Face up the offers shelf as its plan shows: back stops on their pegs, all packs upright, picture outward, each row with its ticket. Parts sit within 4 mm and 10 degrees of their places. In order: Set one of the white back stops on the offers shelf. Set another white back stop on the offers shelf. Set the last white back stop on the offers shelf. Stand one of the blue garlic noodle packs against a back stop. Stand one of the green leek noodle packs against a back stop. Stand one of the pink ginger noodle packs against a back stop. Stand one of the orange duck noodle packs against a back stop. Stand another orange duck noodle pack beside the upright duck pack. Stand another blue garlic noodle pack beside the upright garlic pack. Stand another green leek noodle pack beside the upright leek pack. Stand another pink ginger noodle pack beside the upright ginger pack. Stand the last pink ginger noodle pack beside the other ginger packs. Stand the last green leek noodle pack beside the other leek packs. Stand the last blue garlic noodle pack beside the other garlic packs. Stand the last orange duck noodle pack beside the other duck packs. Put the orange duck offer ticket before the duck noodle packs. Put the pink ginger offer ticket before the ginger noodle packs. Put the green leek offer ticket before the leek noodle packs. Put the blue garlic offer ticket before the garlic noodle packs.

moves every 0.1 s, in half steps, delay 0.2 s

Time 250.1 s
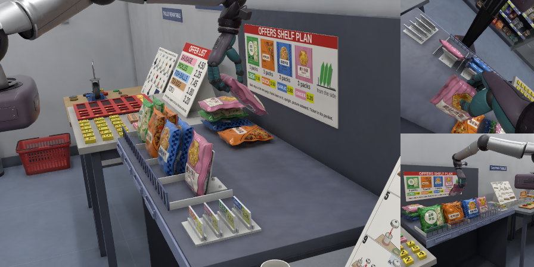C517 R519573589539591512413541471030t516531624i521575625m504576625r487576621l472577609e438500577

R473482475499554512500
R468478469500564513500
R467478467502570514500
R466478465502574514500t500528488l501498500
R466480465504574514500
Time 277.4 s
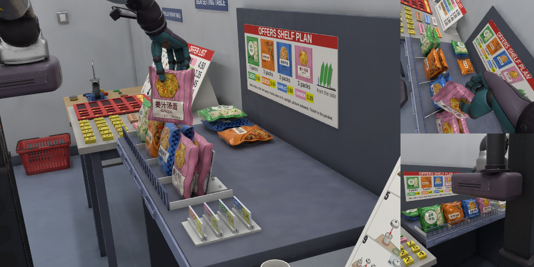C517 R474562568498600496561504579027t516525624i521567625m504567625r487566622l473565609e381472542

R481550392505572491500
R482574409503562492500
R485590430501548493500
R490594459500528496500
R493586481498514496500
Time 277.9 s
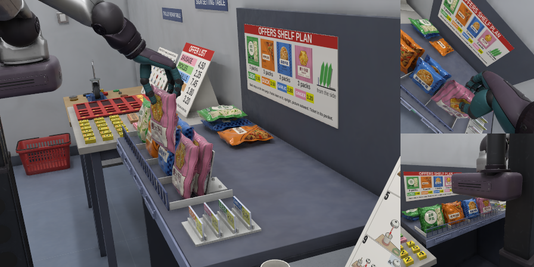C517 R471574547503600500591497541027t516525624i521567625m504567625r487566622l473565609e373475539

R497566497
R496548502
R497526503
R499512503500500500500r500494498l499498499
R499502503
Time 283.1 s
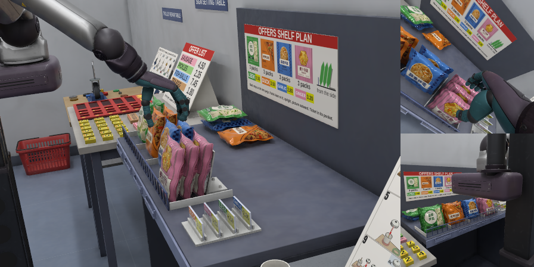C517 R474585554505600498590496543086t515497624i521598625m504597626r487596622l472597606e379479537

R539516656498454501500t500477485
R540518658498452501500t499486488i500514489m500510492
R540518658498452501500t499495494m500507495r500506494l499504495
R539518656498452501500t500498497
R539518656498452501500
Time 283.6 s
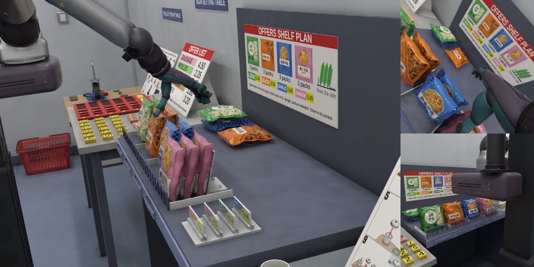C517 R482589586504600498571498571096t515464607i521629608m504628610r487627608l470623587e399481542

R539520656498452501500
R537520657498452501500
R537520657498452501500
R537520657498452501500
R539522656497452499500
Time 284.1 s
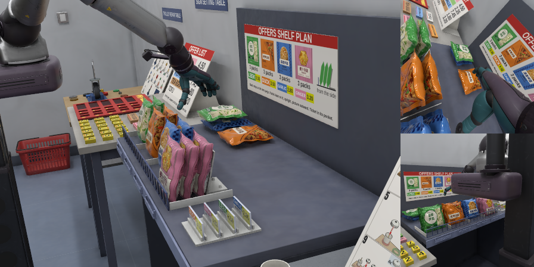C517 R491593619503600498542501591096t515463606i521630607m504631609r487630604l469624585e423488553

R539524656499454498500
R539524656499454498500
R538526654499454498500
R537528652497454499500
R536532651497454499500
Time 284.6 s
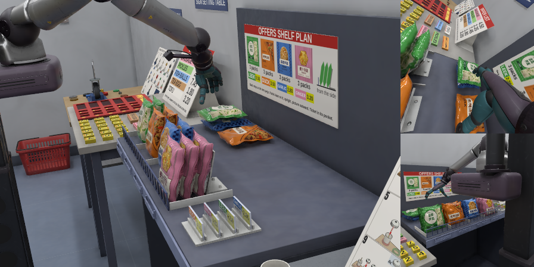C517 R500598652504600498508502600096t515463606i521630607m504631609r487630604l469624585e443501574

R534534641497456499500e553590634
R530538627499462498500
R524538604499468498500
R517538580499476498500
R509534553499482498500
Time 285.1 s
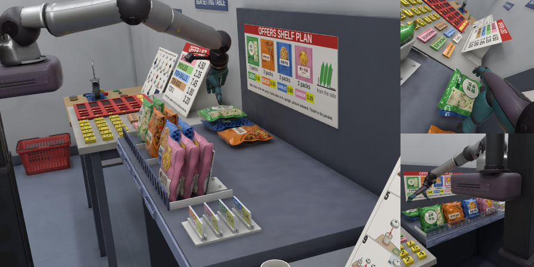C517 R507606681505600498478503597096t515463606i521630607m504631609r487630604l469624585e454519601

R505528531
R502518514
hold
hold
hold
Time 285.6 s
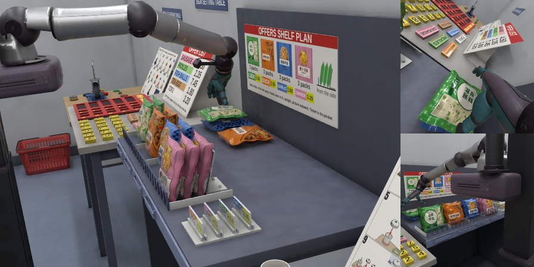C517 R509612688505600497470504595096t515463606i521630607m504631609r487630604l469624585e455526612

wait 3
R498498496
hold
R498498496
hold
hold
R499524494
R502550490
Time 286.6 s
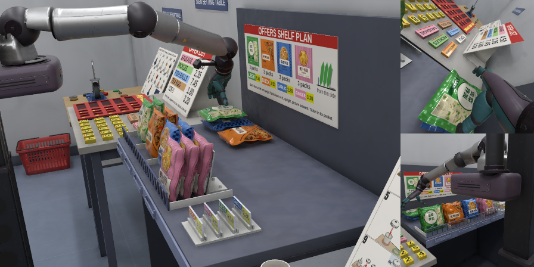C517 R509612688506600498470504595096t515463606i521630607m504631609r487630604l469624585e455526612

R500564491
R499558494500502500500
R501540497498510501500
R502526499498522501500
R506512504499544503500
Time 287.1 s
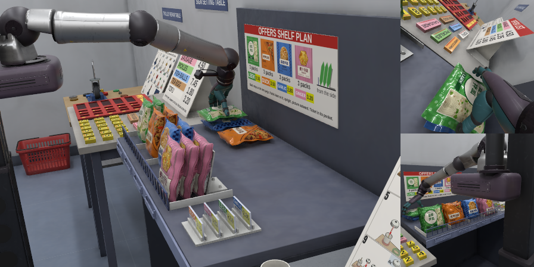C517 R510622687505600497472504596096t515463606i521630606m504631608r487630604l469624585e454533614

R509506505500562504500
R511500506500578504500
R510500507502584504500
R506500508501586502500
R503498505501586502500r500500501
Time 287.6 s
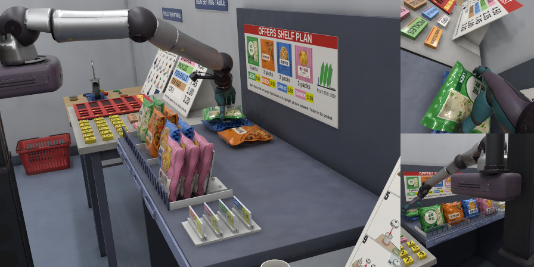C517 R512624688500600495515505599096t515463606i521630606m504631608r487631604l469624585e455527611

R500498504500586500500t499500501
R501500502502588499500
R503500501501588497500
R504500500501588497500t499501500
R505498502499588498500t501501500i500499501
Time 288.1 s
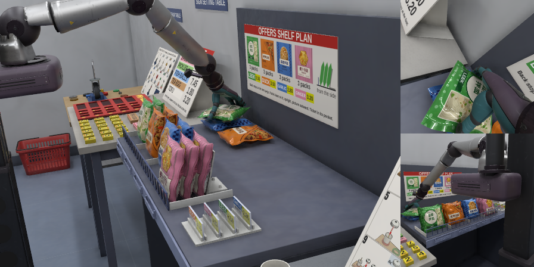C517 R512625689496600496571506570096t514463607i521630606m504631608r487631604l469624585e452507629

R505498502499588498500
R505496502498588496500
R506496504498588496500t502500500
R504496505498588496500r501499500
R503496505498588496500t502500500i500499501
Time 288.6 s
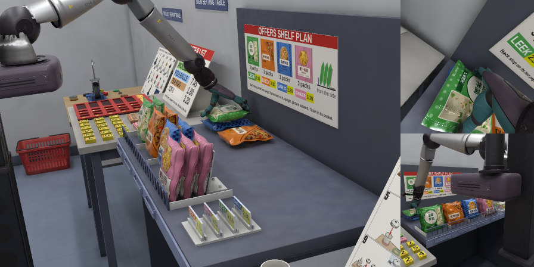C517 R514625689494600499599506514096t514464606i521630606m504631608r487631605l469624585e432506667

R502496504500588496500i500499501
R499498503502588495500t502501500
R498500501505586496500r499501500
R497500499508586494500i500501500
R498500496509586491500
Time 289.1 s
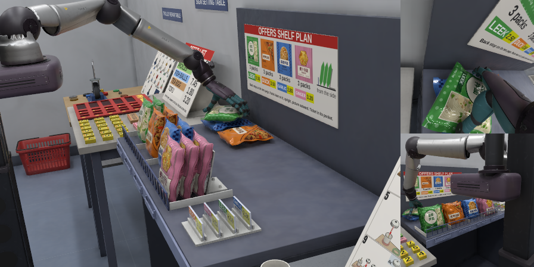C517 R515624689497600504587504451096t516464606i521629607m504631608r488631604l469624585e418523683

R497500495509586487500t500500501
R499500494509584485500r500499500
R499500494509578485500
R499498494506566489500t499500500
R497494495504554489500
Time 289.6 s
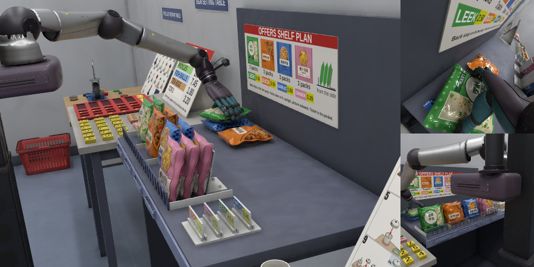C517 R516624689510599509543503410096t516464606i521630607m504631608r487631604l469624585e420534680

R497478495502534495500
R498458496
R499436498
R497424499
R497432497
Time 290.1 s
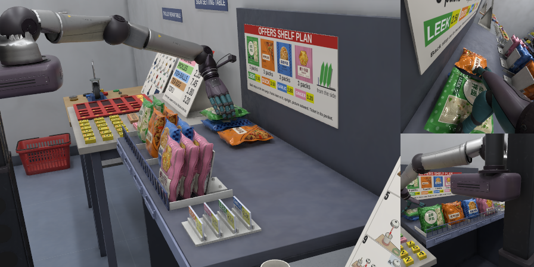C517 R516618689517598507520504402096t515464606i521630607m504631608r487631604l469624585e424535678

R496450495
R497472495
R498486496
hold
hold
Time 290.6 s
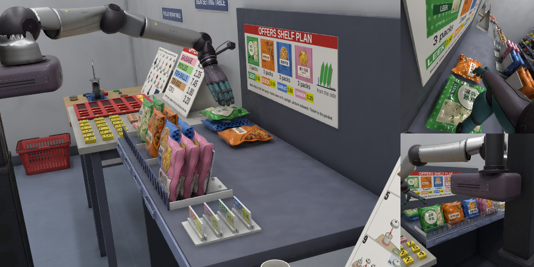C517 R516609689516598507520504402096t515464606i521630607m504631608r487631604l469624585e421527680

hold
R490492493507514501500t500508507i500485511m500487510r500488510l502489511
R482486489515530504500t500512510
R473480484525546506500t500511509i500485511m500486510r500488509l502488511
R467478480531556505500t500508506i500487508m500487508r500488508l501489508
R461478478535560504500t500505503i500488507m500487507r500489507l500485509
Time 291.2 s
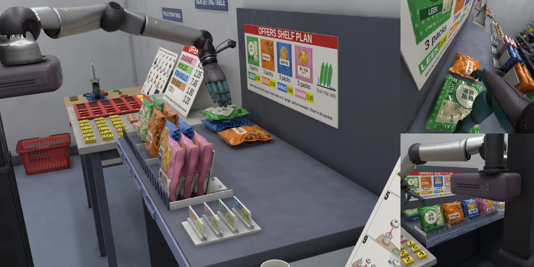C517 R514607688516598512507511401096t515474615i521616618m504618618r487619614l472611598e422524680

R459478479537562503500t500504502i500486505m500487505r500489506
R460478481535562499500t500504502i500487503m500488502r500488503l500490505
R460480481534564497500t500506503i500488500m500488500r500489501l500489503
R459480482534564493500t500509505i500495499m500488500r500487500l500495502
R459482482533562489500t500511505i500497498m500488500r500488500l500496501e470436507
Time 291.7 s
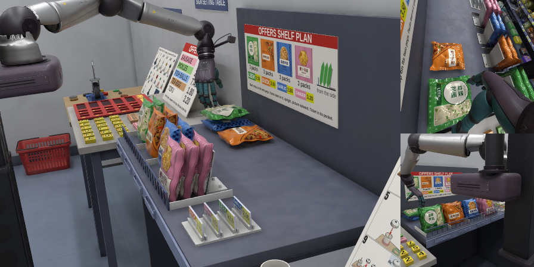C517 R506603685525593528464535414096t515482620i521594628m504599625r487601622l473592608e421510679

R457482483533562485500t500511503i500493499m500490500r500487500l500498500e463438510
R457484483530562484500t500511502i500497500m500495500r500495500
R457486483528562480500t500512500i500496500m500497500r500496500
R459490484524558480500t500511500i500497500r500498500
R464494488519552480500t500510500
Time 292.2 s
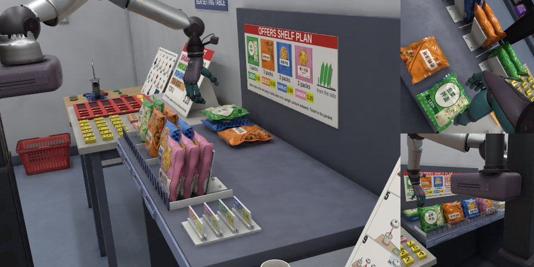C517 R499599682548582532436558449073t515498625i521587626m504586625r487587621l473587609e413496681

R469496490516542482500t500503500m500498500
R479502492511532486500t500513500i500492500m500495500
R484506494507522490500t500503500i500498500m500499500
R490506493t501514499i500494499m500497499
Rt500497500i500505500m500503500
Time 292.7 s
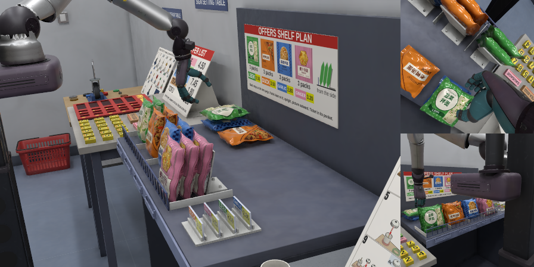C517 R493599680566571523433570476053t515513625i521580626m504582625r488585621l473587609e406490682

R498500496502502499500t500496500i500504500
R499498498
hold
hold
R504524498
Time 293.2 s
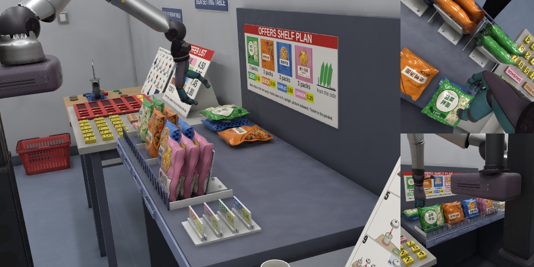C517 R493599680567571522433571478059t515510625i521584625m504584625r488585621l473587609e406490683

R509552500
R512574503
R515576504
R525558506502498499500e529556502
R535538510
R548518513
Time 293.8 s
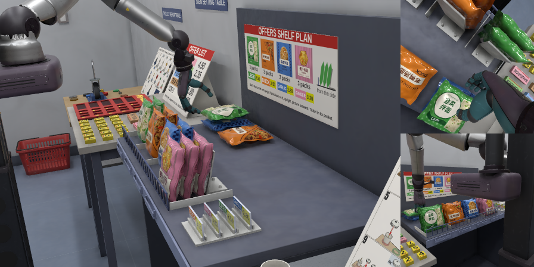C517 R496611681567571522433571478060t515510625i521584625m504585625r488585621l473587609e411500683

R553506515
R556500516
R553498515
R546496514502500495500
R538494511504500489500
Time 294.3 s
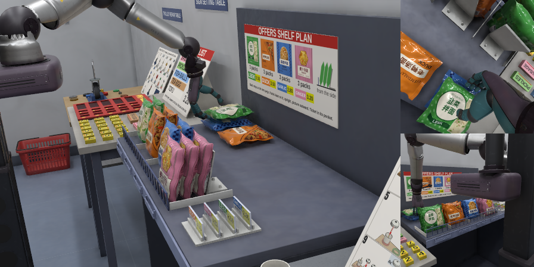C517 R506615684567570523433571478060t515510625i521584625m504585625r488585621l473587609e418508681

R528492507505500487500
R521492503505500487500m500499500
hold
R506496499502500495500
hold
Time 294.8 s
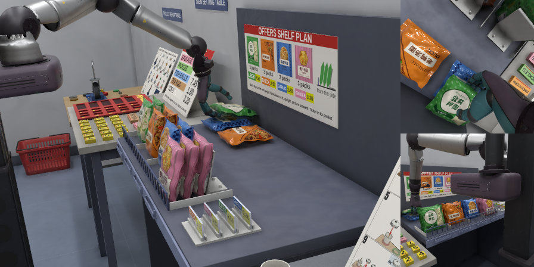C517 R513614687572565524438576480060t515510625i521584625m504585625r488585621l473587609e420509680

hold
hold
Rt500504500i500495500m500495500r500495500l500494500
hold
Rt500504500i500495500m500495500r500495500l500495500
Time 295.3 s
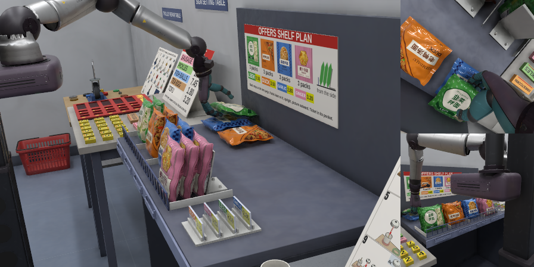C517 R514613687573564524439577480059t515510625i521583625m504584625r488585621l473585609e420509680

Rt500504500i500495500m500495500r500495500l500501500
Rt500504500i500495500m500495500r500495500
Rt500504500i500495500m500495500r500495500l500502500
Rt500504500i500495500m500495500r500495500
Rt500504500i500495500m500495500r500495500
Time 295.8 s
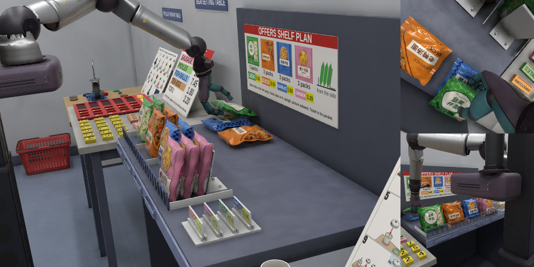C517 R514613687573564524439577480044t515516625i521575625m504576625r488577622l473583609e420509680

Rt500504500i500495500m500495500r500495500
Rt500505500i500494500m500495500r500495500
Rt500505500i500494500m500495500r500495500
Rt500505500i500497500m500494500r500495500
Rt500507498i500496499m500498499r500499500l500499500
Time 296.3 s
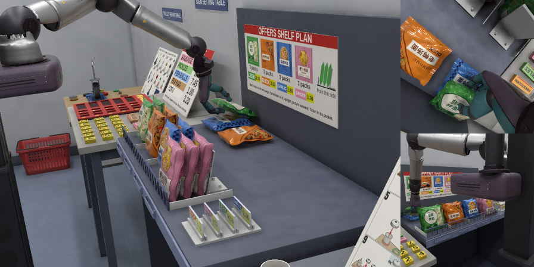C517 R514613687573564524439577480033t516521625i521568626m504569626r488570622l473583609e420509680

Rt501521494i500491497m500496498r500498499
Rt503533489i500485495m500493497r500496499l500498500
Rt503534488i499483494m500492497l500498500
Ri499481494m501490496l500498500
Rt503533488r501495499l500497500
